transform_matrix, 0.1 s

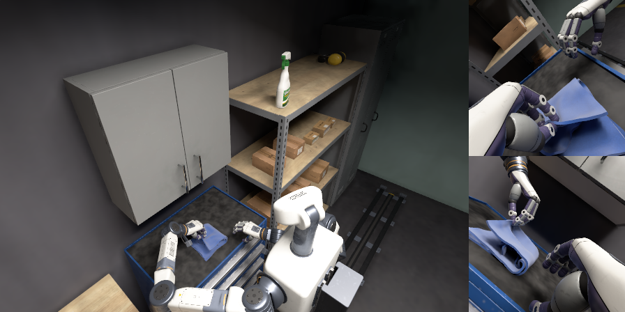R 437 -111 57, 60 17 -78, 75 21 63, 51, tips 15 14 125, 21 80 126, 4 80 126, -12 80 121, -27 82 109. L 579 39 79, -2 -24 -97, 5 97 -24, 0, tips 18 -45 122, 27 -56 125, 4 -51 124, -13 -49 122, -28 -50 109. Base. Camera -165 576 1252, 55 -60 -59, -75 -66 -2
right matrix: -0.270 0.752 0.602 0.437 0.963 0.209 0.172 -0.111 0.003 0.626 -0.780 0.057; gripper: 0.051; thumb: 0.015 0.014 0.125; index: 0.021 0.080 0.126; middle: 0.004 0.080 0.126; ring: -0.012 0.080 0.121; little: -0.027 0.082 0.109
left matrix: -0.999 0.052 -0.015 0.579 0.054 0.970 -0.235 0.039 0.003 -0.236 -0.972 0.079; gripper: 0.000; thumb: 0.018 -0.045 0.122; index: 0.027 -0.056 0.125; middle: 0.004 -0.051 0.124; ring: -0.013 -0.049 0.122; little: -0.028 -0.050 0.109
base: 0.000 0.000 0.000

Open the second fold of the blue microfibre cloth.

right matrix: -0.270 0.752 0.602 0.437 0.963 0.208 0.172 -0.111 0.004 0.626 -0.780 0.057; index: 0.021 0.080 0.125; middle: 0.004 0.080 0.125
left matrix: -0.999 0.052 -0.013 0.577 0.054 0.957 -0.283 0.022 -0.003 -0.284 -0.959 0.111; thumb: 0.019 -0.071 0.108; index: 0.020 -0.038 0.117; middle: 0.005 -0.043 0.120
